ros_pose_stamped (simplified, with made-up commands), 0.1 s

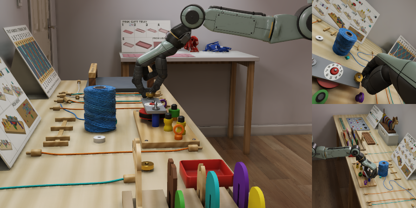R 624 -28 81, -1 -4 -100, 100 -8 0, 0, tips 18 56 143, 26 76 150, 8 71 146, -13 51 67. Camera 510 1230 318, 8 -97 -21, -100 -8 1
pose: {position: {x: 0.6245, y: -0.0277, z: 0.0812}, orientation: {x: 0.736, y: 0.677, z: -0.014, w: 0.011}}
gripper: {position: 0.0000}
thumb: {thumb_x: 0.0175, thumb_y: 0.0557, thumb_z: 0.1426}
index: {index_x: 0.0259, index_y: 0.0756, index_z: 0.1499}
middle: {middle_x: 0.0076, middle_y: 0.0710, middle_z: 0.1458}
ring: {ring_x: -0.0134, ring_y: 0.0514, ring_z: 0.0674}

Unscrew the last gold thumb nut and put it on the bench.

pose: {position: {x: 0.6254, y: -0.0074, z: 0.0821}, orientation: {x: 0.641, y: 0.767, z: -0.001, w: -0.002}}
thumb: {thumb_x: 0.0219, thumb_y: 0.0615, thumb_z: 0.1405}
index: {index_x: 0.0287, index_y: 0.0606, index_z: 0.1459}
middle: {middle_x: 0.0076, middle_y: 0.0685, middle_z: 0.1458}
ring: {ring_x: -0.0134, ring_y: 0.0514, ring_z: 0.0673}
